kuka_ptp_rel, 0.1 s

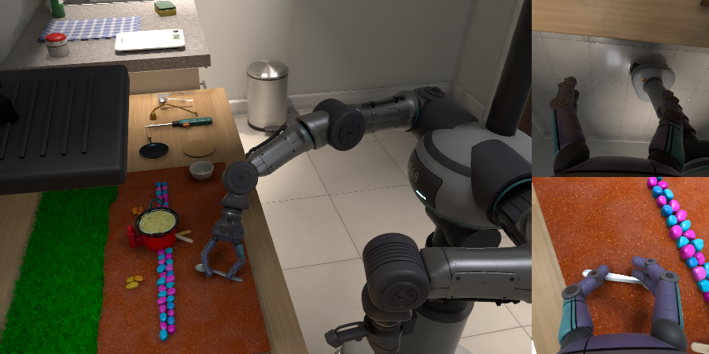R joints 104 -16 9 34 36 -44 11, 508 55 13, 32 59 -74, 94 -32 15, 24, tips 0 -18 96, 8 17 97, -8 17 97. L joints 143 55 37 82 118 89 -76, 348 342 106, 0 0 -100, 0 -100 0, 83, tips 0 50 96, 8 -49 97, -8 -49 97. Torso joints 200. Camera 551 658 646, -17 -80 -58, -98 20 0

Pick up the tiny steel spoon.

R: PTP_REL {A1 0.28, A2 0.63, A3 -0.39, A4 -0.14, A5 -0.81, A6 -2.38, A7 -0.54}
R: GRIP(24.2)
